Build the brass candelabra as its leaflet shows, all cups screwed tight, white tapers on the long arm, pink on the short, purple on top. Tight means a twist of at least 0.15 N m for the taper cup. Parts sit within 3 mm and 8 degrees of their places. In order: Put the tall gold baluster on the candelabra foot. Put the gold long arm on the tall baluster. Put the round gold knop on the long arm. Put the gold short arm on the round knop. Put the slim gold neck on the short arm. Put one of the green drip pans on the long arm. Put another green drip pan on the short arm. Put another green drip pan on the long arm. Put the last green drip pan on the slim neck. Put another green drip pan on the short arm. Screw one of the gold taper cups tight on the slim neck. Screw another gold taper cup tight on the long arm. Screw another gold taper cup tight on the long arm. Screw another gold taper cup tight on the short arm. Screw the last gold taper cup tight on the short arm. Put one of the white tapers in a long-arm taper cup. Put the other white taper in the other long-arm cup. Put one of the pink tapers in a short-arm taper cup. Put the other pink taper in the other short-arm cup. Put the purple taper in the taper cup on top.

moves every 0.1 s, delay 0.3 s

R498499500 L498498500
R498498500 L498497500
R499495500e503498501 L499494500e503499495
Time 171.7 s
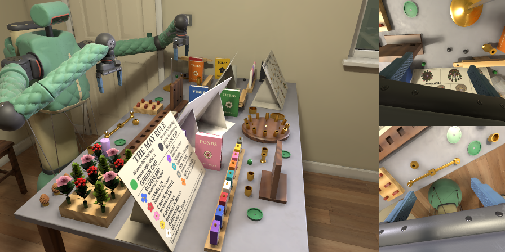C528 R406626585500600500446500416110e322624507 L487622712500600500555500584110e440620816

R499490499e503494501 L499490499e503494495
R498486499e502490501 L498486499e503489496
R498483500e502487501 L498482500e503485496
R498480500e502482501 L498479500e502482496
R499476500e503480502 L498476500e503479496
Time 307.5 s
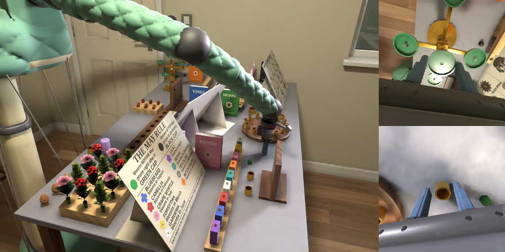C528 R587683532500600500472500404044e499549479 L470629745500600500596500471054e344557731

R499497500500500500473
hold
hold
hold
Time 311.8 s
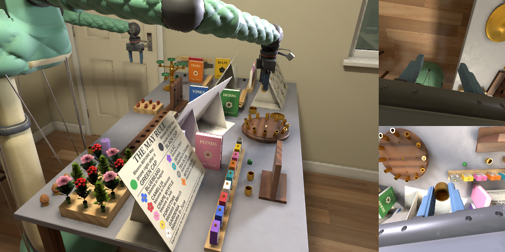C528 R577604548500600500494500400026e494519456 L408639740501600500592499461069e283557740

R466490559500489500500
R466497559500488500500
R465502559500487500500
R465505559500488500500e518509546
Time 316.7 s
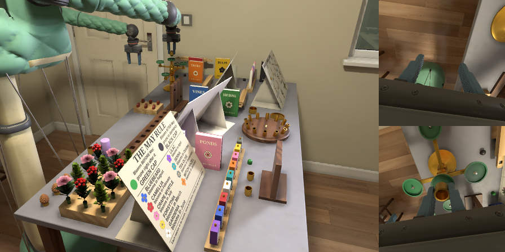C528 R470625746500600500596500471026e470542620 L407640740500600500592499461069e283556741

hold
hold
hold
hold
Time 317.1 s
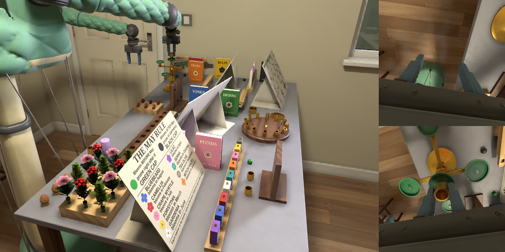C528 R470627745500600500596500471026e470543620 L407640740500600500592499461069e283556741

R499498499
R499501499
R499504499
R500503499
R500501499
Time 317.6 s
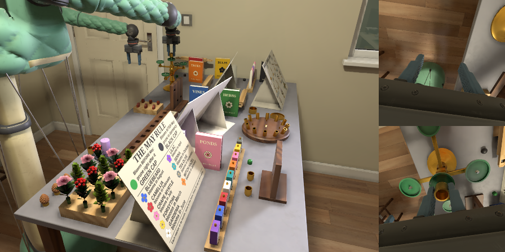C528 R469627746500600500596500471026e470543620 L407640740500600500592499461069e283556741

hold
hold
R500498499501523500500
R500498499501546499500
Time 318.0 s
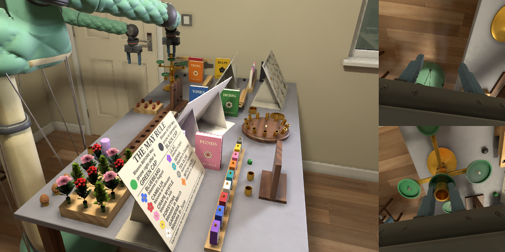C528 R469629745500600500596500471026e469544620 L407640740500600500592499461069e283556741

R500498499500556500500
R500498498501557500500
R500498498501557499500
R500498498500558500500
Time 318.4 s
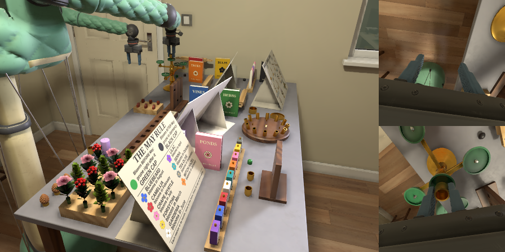C528 R470629746500600500576500435026e469545620 L407640740500600500592499461069e283556741

R500498498500557500500
R501498498500557500500e485510509
R501498498500558500500
R500498498500559499500
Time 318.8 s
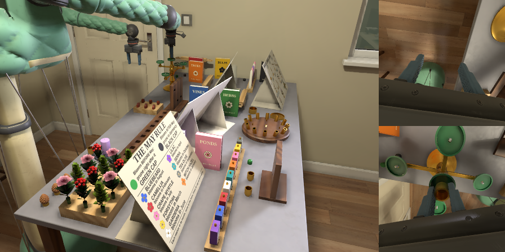C528 R470629746500600500495500400026e469546620 L407640740500600500592499461069e283556741

R500498498500559499500
R500498498500558500500
R500498498500557500500
R500498497500558499500
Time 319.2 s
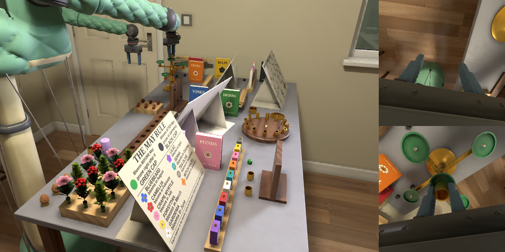C528 R470629745500600500429500430026e468549619 L407640740500600500592499461069e283556741

R500498497500558499500
R500498498500557500500e483510511
R501498498500558500500
R500498498500558499500
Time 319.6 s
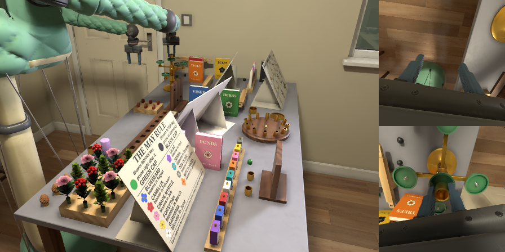C528 R470629745500600500400500504026e468550618 L407640740500600500592499461069e283556741

R500498498500558499500
R500498498500556500500
R500498498500557499500
R500498498500558499500
